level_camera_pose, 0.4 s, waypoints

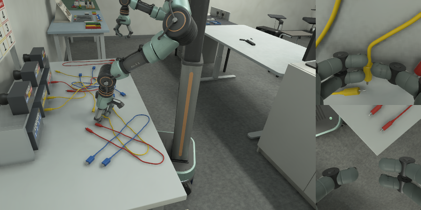R -216 413 1506, -9 100 0, -92 -8 38, 24, tips 0 -21 130, 12 20 130, -12 20 131. L -219 579 801, -20 96 20, -34 12 -93, 4, tips 0 11 129, 12 -8 129, -12 -11 131. Base. Camera 580, 2 53 85, 100 -5 0
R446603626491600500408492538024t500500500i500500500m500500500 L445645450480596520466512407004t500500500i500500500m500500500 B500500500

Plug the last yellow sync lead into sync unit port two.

Rm500501500 L445635450480596520466512407000t500487491i500510495m500514493
